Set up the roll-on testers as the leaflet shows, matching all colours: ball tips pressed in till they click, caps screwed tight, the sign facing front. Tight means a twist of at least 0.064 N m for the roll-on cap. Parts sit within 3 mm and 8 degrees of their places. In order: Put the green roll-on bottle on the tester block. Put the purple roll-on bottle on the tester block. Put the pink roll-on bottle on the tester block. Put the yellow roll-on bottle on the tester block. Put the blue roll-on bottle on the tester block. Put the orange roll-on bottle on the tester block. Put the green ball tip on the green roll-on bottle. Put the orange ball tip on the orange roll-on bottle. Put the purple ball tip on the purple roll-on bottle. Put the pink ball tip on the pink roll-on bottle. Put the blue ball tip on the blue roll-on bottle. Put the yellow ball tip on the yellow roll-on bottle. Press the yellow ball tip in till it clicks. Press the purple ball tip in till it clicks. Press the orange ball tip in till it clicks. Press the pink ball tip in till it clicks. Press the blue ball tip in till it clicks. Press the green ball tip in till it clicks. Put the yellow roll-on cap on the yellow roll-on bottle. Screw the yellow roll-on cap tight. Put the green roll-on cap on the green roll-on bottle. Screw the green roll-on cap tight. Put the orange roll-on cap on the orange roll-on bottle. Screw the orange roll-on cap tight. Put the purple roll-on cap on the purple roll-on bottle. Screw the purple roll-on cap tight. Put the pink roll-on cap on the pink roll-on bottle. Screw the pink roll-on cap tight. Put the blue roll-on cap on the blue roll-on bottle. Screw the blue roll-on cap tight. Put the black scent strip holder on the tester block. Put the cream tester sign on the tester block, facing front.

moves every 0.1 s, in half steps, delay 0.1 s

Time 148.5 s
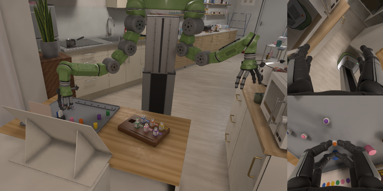C525 R384655519490599489575500434009t519487647i518512647m482506646r482494646e450601574 L661605518514598484409506458126t518574647i518426647m482426647r482574647e608583577

R501490501
hold
hold
hold
R500486503
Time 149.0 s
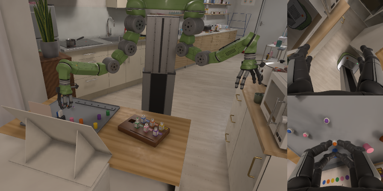C525 R384654519491599490575500434009t519487647i518512647m482506646r482494646e450600574 L661605518514598484409506458126t518574647i518426647m482426647r482574647e608583577

R503468503
R513444499
R529428493500500497500
R559432482
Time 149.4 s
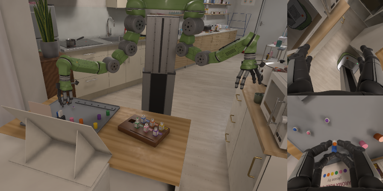C525 R386645519490599489575500434009t519487647i518512647m482506646r482494646e450599574 L661605518514598484409506458126t518574647i518426647m482426647r482574647e608583577

R591448476
R614470469501502499500
R624488465
R627498465500502497500
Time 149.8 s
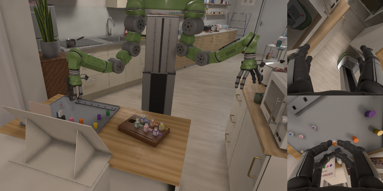C525 R406636513491599490574500433009t519487647i518512647m482506646r482494646e458600573 L661605519514598485409506458126t518574647i518426647m482426647r482574647e608583577

R627500465500502497500
R627500465
R627500465500502497500
R627500465
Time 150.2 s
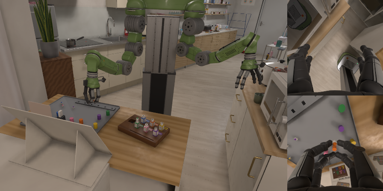C525 R434635505491599490573500432009t519487647i518512647m482506646r482494646e471604574 L661605518514598485409506458126t518574647i518426647m482426647r482574647e608583577

R627500465500502497500
R627500465
R627500465500502497500
R624498465
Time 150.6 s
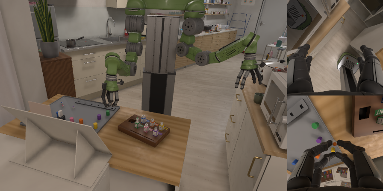C525 R461636497491599490572500431009t519487647i518512647m482506646r482494646e480605573 L661605518514598485409506458126t518574647i518426647m482426647r482574647e608583577

R624498465500502497500
R625498466
R624498465499502499500
R624498465
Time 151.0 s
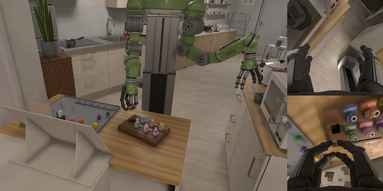C525 R489635489491599491571500430009t519487647i518512647m482506646r482494646e489604567 L661605518514598485409506458126t518574647i518426647m482426647r482574647e608583577

R620500466
R604508472499502496500
R581518479
R545524490
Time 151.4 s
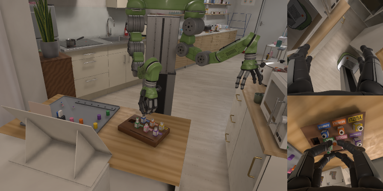C525 R513637482492599491570500429009t519487647i518512647m482506646r482494646e499601559 L662605518514598485409506458126t518574647i518426647m482426647r482574647e608583577

R514524498
R499516501
hold
hold
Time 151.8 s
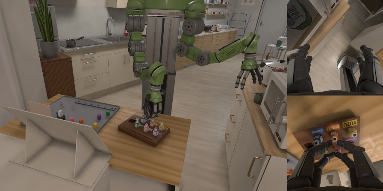C525 R517641481492599491570499429009t519487647i518512647m482506646r482494646e502601558 L661605518514598484409506458126t518574647i518426647m482426647r482574647e608583577

R499498501
hold
hold
R497498503
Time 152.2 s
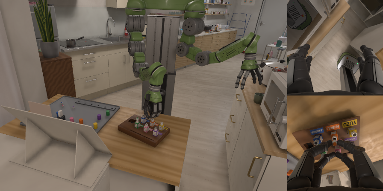C525 R518641480493599491570498429009t519487647i518512647m482506646r482494646e502601558 L662605518514598485409506458126t518574647i518426647m482426647r482574647e608583577

R494498502
hold
hold
hold
R500504503499500501500
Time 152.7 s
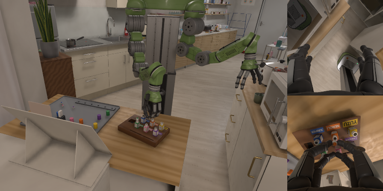C525 R517641481493599490570498429009t519487647i518512647m482506646r482494646e502602558 L661605518514598484409506458126t518574647i518426647m482426647r482574647e608583577

R500512503497500500500
R498514504497500500500
R498512504497500500500
R500510503
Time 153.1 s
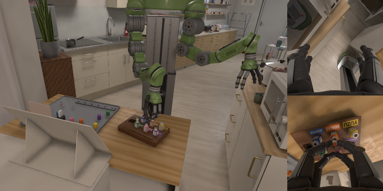C525 R517643481492599489570498429009t519487647i518512647m482506646r482494646e501603559 L662605518514598485409506458126t518574647i518426647m482426647r482574647e608583577

R499508501
hold
R497502503
hold
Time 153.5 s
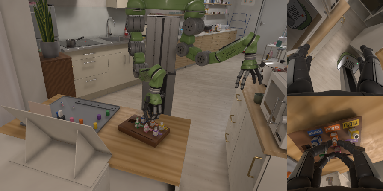C525 R517645481492599488570497429009t519487647i518512647m482506646r482494646e501603560 L661605519514598484409506458126t518574647i518426647m482426647r482574647e608583577

hold
Rt500503498i500495498m500496498r500504498
Rt500499500i500499500m500499500r500501500
Ri500501500m500501500r500499500
Rt500499500i500502500m500502500r500498500
Rt500498500i500503500m500502500r500498500
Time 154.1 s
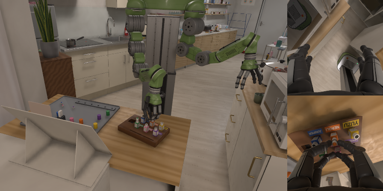C525 R517645481492599488570497429011t519485647i518513647m482508646r482493647e501603560 L661605518514598484409506458126t518574647i518426647m482426647r482574647e608583577

Rt500497500i500503500m500503500r500497500
Rt500492500i500507500m500511500r500487500
Ri500507499m500512500r500487500
Rt500496500m500510500r500489500
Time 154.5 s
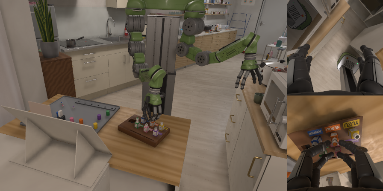C525 R517645481492599488570497429022t519480647i518518647m482514646r482486647e501603560 L661605518514598485409506458126t518574647i518426647m482426647r482574647e608583577

hold
hold
hold
R499492501
R500478503
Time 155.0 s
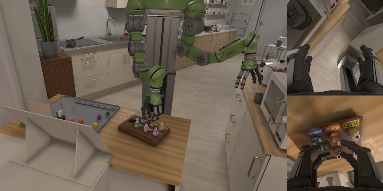C525 R517645481492599488570497429028t519477647i518522646m482521646r482478647e501603560 L661605518514598484409506458126t518574647i518426647m482426647r482574647e608583577

R493460507
R477442510
R448446522
R411470536
